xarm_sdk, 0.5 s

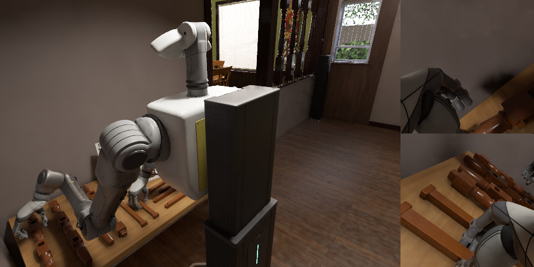R 487 21 616, -1 -3 -100, -2 100 -3, 14, tips 16 33 134, 25 63 135, 6 63 135, -11 63 131. L 627 452 684, 0 0 -100, -5 -100 0, 55, tips 13 -15 134, 25 -86 136, 6 -86 135, -11 -87 131. Base. Camera -430 486 1411, 65 -65 -39, -72 -69 -4
right.set_servo_cartesian([486.8, 21.5, 616.4, -178.3, -0.7, -178.7])
right.set_gripper_position(116)
right.move_thumb(15.6, 32.6, 134.1)
right.move_index(25.3, 62.9, 135.1)
right.move_middle(6.1, 63.2, 135.2)
right.move_ring(-11.3, 63.1, 131.3)
left.set_servo_cartesian([626.6, 451.8, 684.4, -179.9, 0.1, -3.0])
left.set_gripper_position(449)
left.move_thumb(12.8, -15.3, 134.0)
left.move_index(25.0, -86.2, 135.6)
left.move_middle(6.2, -86.2, 135.2)
left.move_ring(-11.4, -86.9, 131.3)
base.move(0.0, 0.0, 0.0)

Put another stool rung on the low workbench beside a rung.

right.set_servo_cartesian([486.7, 21.6, 616.7, -178.2, -0.7, -178.6])
right.set_gripper_position(136)
right.move_thumb(15.6, 31.6, 134.1)
right.move_index(25.4, 64.0, 135.0)
right.move_middle(6.2, 64.2, 135.2)
right.move_ring(-11.3, 64.1, 131.3)
left.set_servo_cartesian([626.5, 451.8, 684.5, -179.9, 0.2, -3.2])
left.set_gripper_position(450)
left.move_thumb(13.3, -15.3, 134.0)
left.move_index(25.2, -86.2, 135.6)
left.move_ring(-11.4, -87.1, 131.3)
base.move(0.0, 0.1, 0.0)
